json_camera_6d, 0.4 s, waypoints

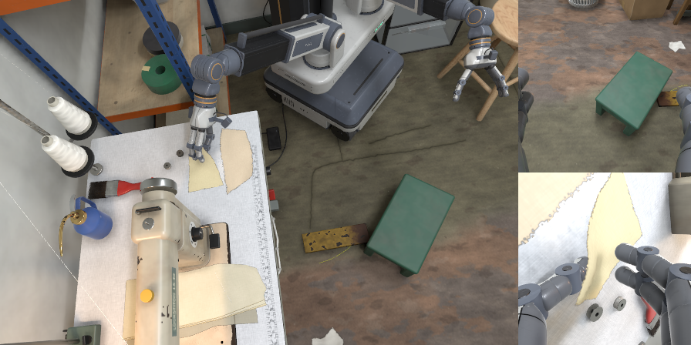R -166 -53 1038, -13 88 46, -36 38 -85, 18, tips 0 -18 146, 12 17 147, -12 17 147. L 731 -258 1186, 10 98 16, -99 8 10, 126, tips 0 75 145, 12 -74 147, -12 -74 147. Camera 1697, -15 -38 -91
{"right": {"position": [-0.166, -0.053, 1.038], "rotation": [0.923, 0.278, -0.267, -0.362, 0.385, -0.849], "gripper": 0.018, "thumb": [0.000, -0.018, 0.146], "index": [0.012, 0.017, 0.147], "middle": [-0.012, 0.017, 0.147]}, "left": {"position": [0.731, -0.258, 1.186], "rotation": [-0.090, 0.165, -0.982, -0.991, 0.081, 0.104], "gripper": 0.126, "thumb": [0.000, 0.075, 0.145], "index": [0.012, -0.074, 0.147], "middle": [-0.012, -0.074, 0.147]}}

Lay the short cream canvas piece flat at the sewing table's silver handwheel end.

{"right": {"position": [-0.140, -0.109, 1.035], "rotation": [0.923, 0.278, -0.267, -0.360, 0.376, -0.854], "gripper": 0.019, "thumb": [0.000, -0.019, 0.146], "index": [0.012, 0.017, 0.147], "middle": [-0.012, 0.017, 0.147]}, "left": {"position": [0.731, -0.258, 1.186], "rotation": [-0.090, 0.164, -0.982, -0.991, 0.081, 0.104], "gripper": 0.126, "thumb": [0.000, 0.075, 0.145], "index": [0.012, -0.074, 0.147], "middle": [-0.012, -0.074, 0.147]}}
